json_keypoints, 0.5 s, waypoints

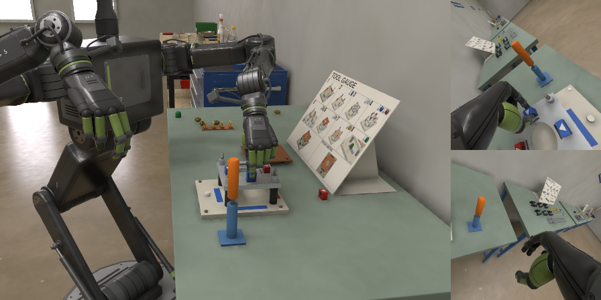R 430 -331 245, 0 0 -100, 100 -8 0, 41, tips 15 19 124, 24 75 125, 6 75 126, -10 40 66, -21 39 60. L 531 3 104, 0 0 -100, -72 69 0, 4, tips 15 -32 124, 16 -57 126, 7 -45 63, -10 -43 56, -22 -42 51. Base. Camera 1002 -747 517, -55 75 -37, 80 60 2
{"right": {"points": [429.8, -330.8, 365.4, 399.5, -328.5, 245.4, 460.0, -333.7, 245.4], "thumb": [14.8, 18.8, 124.4], "index": [23.9, 74.7, 125.3], "middle": [6.4, 74.5, 125.6], "ring": [-9.8, 40.4, 65.8], "little": [-21.1, 38.6, 59.6]}, "left": {"points": [531.9, 2.6, 224.1, 522.6, 11.1, 104.2, 540.0, -5.6, 104.1], "thumb": [15.3, -32.0, 124.4], "index": [15.9, -57.1, 125.8], "middle": [6.8, -45.2, 62.9], "ring": [-10.0, -42.9, 56.1], "little": [-21.8, -41.6, 50.7]}, "base": [0.0, 0.0, 0.000]}

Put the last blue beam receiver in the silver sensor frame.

{"right": {"points": [430.2, -330.8, 365.2, 399.5, -328.9, 245.3, 460.4, -333.9, 245.2], "thumb": [14.9, 17.9, 124.2], "index": [23.8, 75.0, 125.3], "middle": [5.9, 75.3, 125.7], "ring": [-9.9, 40.4, 65.7], "little": [-20.8, 38.6, 59.5]}, "left": {"points": [532.1, 2.8, 214.8, 524.7, 9.9, 94.9, 539.0, -4.1, 94.8], "thumb": [16.0, -44.0, 120.8], "index": [17.8, -45.3, 121.9], "middle": [6.8, -44.7, 63.0], "ring": [-10.2, -42.3, 56.0], "little": [-21.4, -41.6, 50.6]}, "base": [-0.4, 0.2, 0.000]}
